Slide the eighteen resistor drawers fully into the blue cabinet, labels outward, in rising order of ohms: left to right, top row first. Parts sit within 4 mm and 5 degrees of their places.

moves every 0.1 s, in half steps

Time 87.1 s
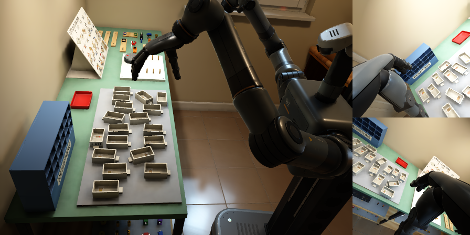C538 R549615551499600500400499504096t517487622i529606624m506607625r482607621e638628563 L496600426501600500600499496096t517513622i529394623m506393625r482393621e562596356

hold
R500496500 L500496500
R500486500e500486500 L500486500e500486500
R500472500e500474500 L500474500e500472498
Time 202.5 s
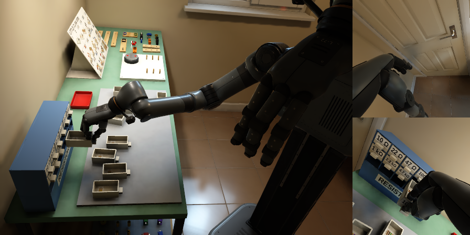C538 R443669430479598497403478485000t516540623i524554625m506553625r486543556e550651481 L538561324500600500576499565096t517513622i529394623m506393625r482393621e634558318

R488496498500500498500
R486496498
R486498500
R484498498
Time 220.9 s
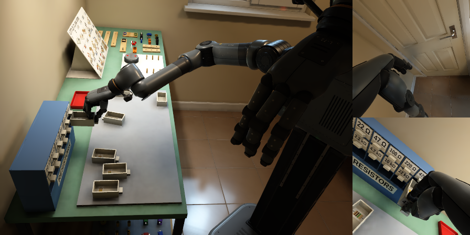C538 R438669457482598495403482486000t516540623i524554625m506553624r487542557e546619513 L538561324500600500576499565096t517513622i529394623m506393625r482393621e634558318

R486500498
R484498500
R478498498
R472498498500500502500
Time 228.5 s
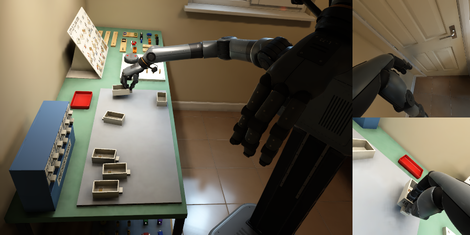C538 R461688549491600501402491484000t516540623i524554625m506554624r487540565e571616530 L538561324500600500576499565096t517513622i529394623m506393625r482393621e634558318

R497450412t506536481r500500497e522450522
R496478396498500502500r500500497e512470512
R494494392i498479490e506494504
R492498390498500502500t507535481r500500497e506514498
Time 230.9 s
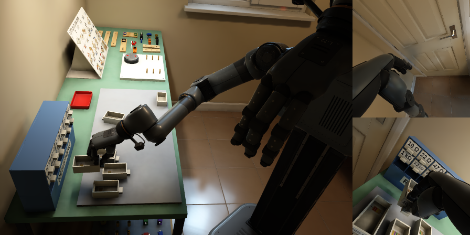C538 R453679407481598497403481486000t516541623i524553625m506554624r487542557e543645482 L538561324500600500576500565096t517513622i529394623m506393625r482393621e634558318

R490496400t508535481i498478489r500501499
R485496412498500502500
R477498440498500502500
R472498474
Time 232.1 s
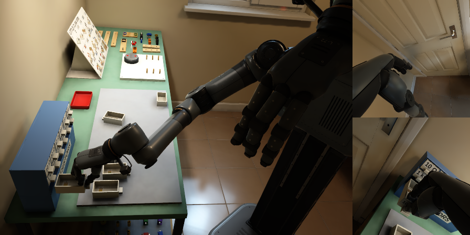C538 R446678388480598498402480492000t516541623i524553625m506554624r486543556e537642461 L538561324500600500576499565096t517513622i529394623m506393625r482393621e634558318

R488498498
R486498498
R484500498
R482500498
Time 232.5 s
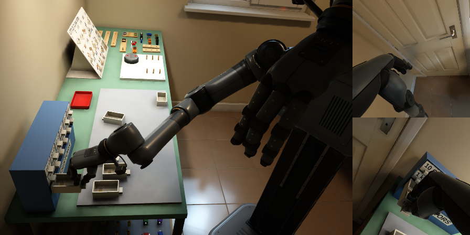C538 R443678388480598498402480493000t516541623i524553625m506554624r486543556e536641458 L538561324500600500576499565096t517513622i529394623m506393625r482393621e634558318

R478498498
R474500498
R474498496500500510500
R476500498498500518500
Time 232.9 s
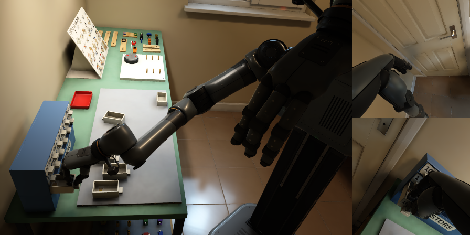C538 R438678387480598498402480493000t516541623i524553625m506554624r486543556e535639455 L538561324500600500576499565096t517513622i529394623m506393625r482393621e634558318

hold
R496498500
R500498500500500502500
hold
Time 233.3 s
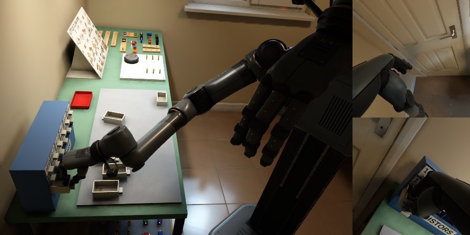C538 R435678387473596498404473492000t516541623i524553625m506554624r486543556e535639455 L538561324500600500576499565096t517513622i529394623m506393625r482393621e634558318

hold
R500498502498500516500t507527487i499483492m500488493
R502494502499500530500t502510497i500494498m500496498
R506488502499500536500t500499500i500501500m500501500
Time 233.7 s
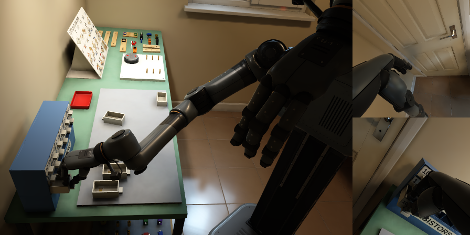C538 R435678387463593497408463492000t516541623i524554626m506555624r486543556e537641458 L538561324500600500576499565096t517513622i529394623m506393625r482393621e634558318

R506478502497500538500t500498500e510512528
R510476502497500538500i500501499m500501499e508510528
R518482502497500536500t500500499i500501499m500501499
R532496501499498536500t500496500i501507500m500505500r500499502
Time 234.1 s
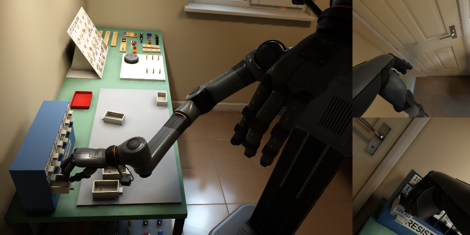C538 R437673387439579495421439493002t516538623i524556625m506557624r486543556e539644463 L538561324500600500576499565096t517513622i529394623m506393625r482393621e634558318

R542510503499498534500t500492500i501509500m500507500r500499505
R546532505498500520500i501507500m500505500r500499505
R542550505i500503499r500499505
R526560502500500502500r500499505
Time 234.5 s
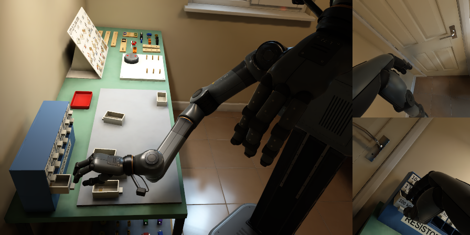C538 R446679388428569494432427493016t516531623i525564625m506563624r487542561e544649467 L538561324500600500576499565096t517513622i529394623m506393625r482393621e634558318

R502554500r500499505
R474534498
R450510497
R440498495
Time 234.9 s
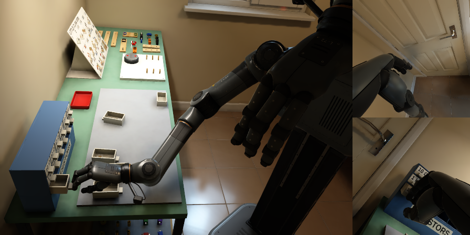C538 R441686388427568494432427493016t516530623i525563624m506563624r487541566e543648462 L538561324500600500576499565096t517513622i529394623m506393625r482393621e634558318

R440498495
R456498497
R474498498
R490498500
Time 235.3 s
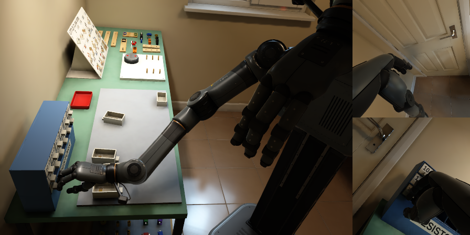C538 R432686387427568494432427493016t516530623i525563624m506563624r487541566e539644455 L538561324500600500576499565096t517513622i529394623m506393625r482393621e634558318

Ri500500501m500501501
hold
Rm500502501
R502502502500500498500t501498500i500503500m500504501
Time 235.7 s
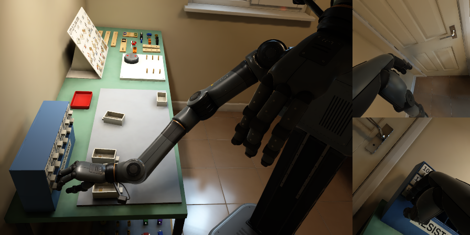C538 R431686387427568494432427493015t516530623i525562625m506562624r487541566e539644455 L538561324500600500576500565096t517513622i529394623m506393625r482393621e634558318

R520502504500500496500m500505501
R540500505500500492500
R552498507502498482500m500501500e517518550
R554496511504496472500m500499500
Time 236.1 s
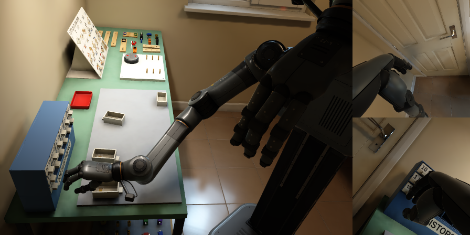C538 R439686388433574494427432492021t517529623i525565625m506566625r487541566e542647462 L538561324500600500576499565096t517513622i529394623m506393625r482393621e634558318

R554498513503494468500
R552498517503496466500
R550500519505496466500
R548500521505496466500
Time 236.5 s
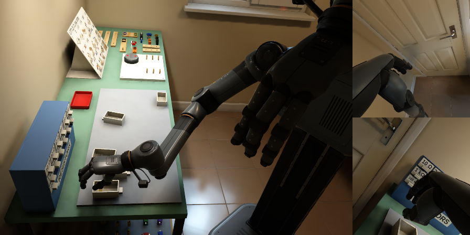C538 R451686392453588494413452488020t517528623i525566625m506565625r487541566e545649472 L538561324500600500576499565096t517513622i529394623m506393625r482393621e634558318

R550500521505496466500
R550502521507496466500e499492530
R548508521507494464500e494490526
R546514521505496466500e498492520
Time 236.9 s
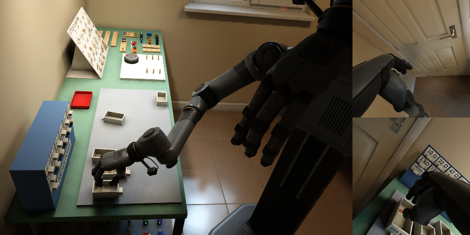C538 R462687396477597497404476483020t517528623i525566625m506565625r487541566e546648478 L538561324500600500576499565096t517513622i529394623m506393625r482393621e634558318

R540516519506498474500
R532516515504498484500
R518510508
hold
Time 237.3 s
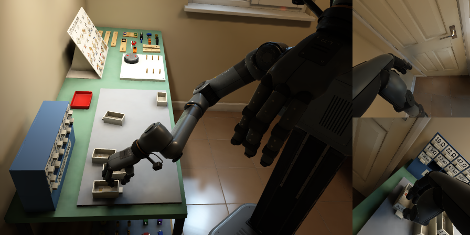C538 R470691400489599499402489481020t517528623i525566625m506565625r487541566e547648482 L538561324500600500576499565096t517513622i529394623m506393625r482393621e634558318

hold
hold
hold
R500512500t500502500i500497500m500496500
R500526500t500504500i500495500m500494500
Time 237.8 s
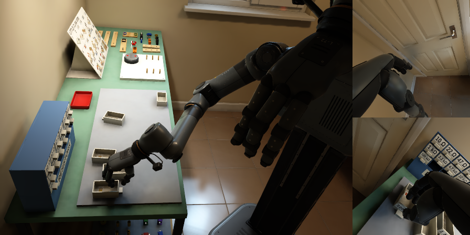C538 R470692399489599499402489481020t517529623i525565625m506565625r487541566e547648481 L538561324500600500576499565096t517513622i529394623m506393625r482393621e634558318

R500532500
R500526500t500504500i500495500m500494499
R500516500t500504500i500495500m500494500
Ri500495500m500495500
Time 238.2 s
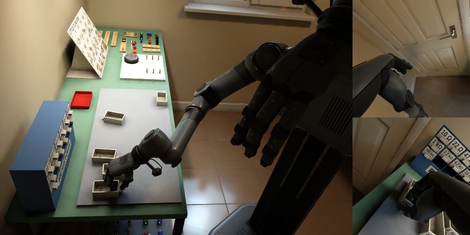C538 R470697400490599499402490481010t517533623i525560625m506558625r487541566e548650481 L538561324500600500576499565096t517513622i529394623m506393625r482393621e634558318

Rt500504500i499494500m500495500
R500494500t500504500i499494500m500496500
R492474502t500504500
R480450502t500505498i500496498m500497498
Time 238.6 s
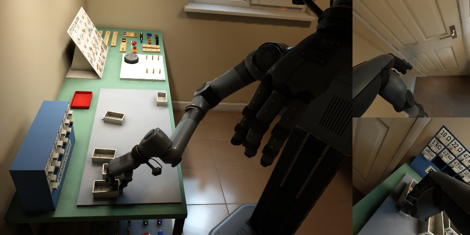C538 R469696400490599499402490481001t517536624i524554625m506553625r487541566e548649481 L538561324500600500576499565096t517513622i529394623m506393625r482393621e634558318

R464430505498502504500t502519492i499490495m500491494r500500498
R448424509498504508500t504531485i499484492m500485490r500500497
R430442511498506510500t505534482i499482491m500484490e468474489
R418466509498506512500r500500497e470476483
